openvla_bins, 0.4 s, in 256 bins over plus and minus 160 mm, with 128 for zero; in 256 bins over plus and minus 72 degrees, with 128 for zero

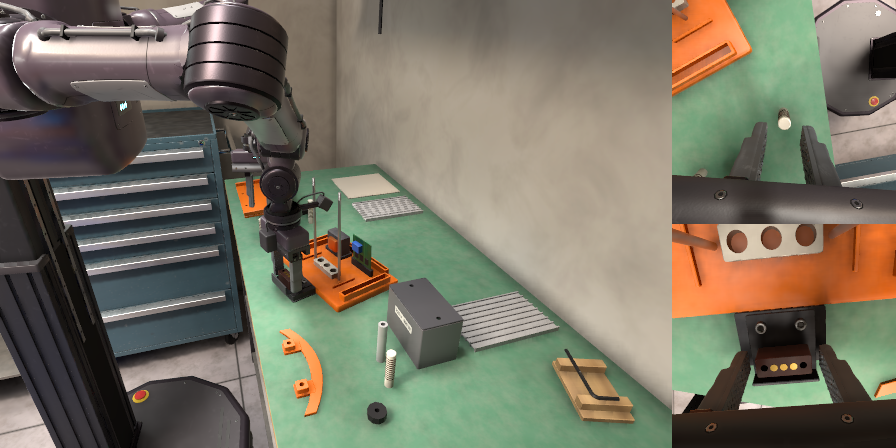R -98 106 820, 0 89 46, 57 38 -73, 62. L -177 -52 962, 0 95 30, -100 1 -3, 30. Base. Camera 1329, 0 -89 -46

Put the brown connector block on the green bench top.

128 129 128 128 128 128 87 128 128 128 128 128 128 69 128 128 128
